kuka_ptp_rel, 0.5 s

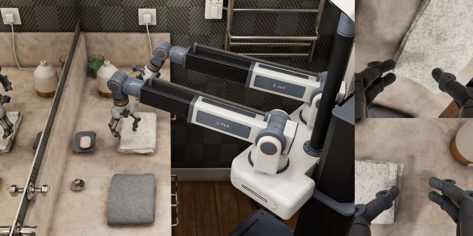R joints -27 95 239 8 -68 60, 720 206 108, 35 32 -88, 80 -58 11, 42, tips 0 -30 145, 12 29 147, -12 29 147. L joints 24 96 172 2 -99 46, 582 394 84, -3 -5 -100, -34 -94 6, 53, tips 0 35 145, 12 -35 146, -12 -35 146. Torso joints 615. Camera -540 1280 1308, 53 -56 -63, -72 -70 1

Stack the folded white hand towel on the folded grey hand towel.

R: PTP_REL {A1 3.12, A2 2.68, A3 -15.4, A4 1.34, A5 -3.10, A6 -2.85}
R: GRIP(41.8)
L: PTP_REL {A1 -1.75, A2 1.22, A3 -25.7, A4 -1.80, A5 1.33, A6 20.51}
L: GRIP(53.7)
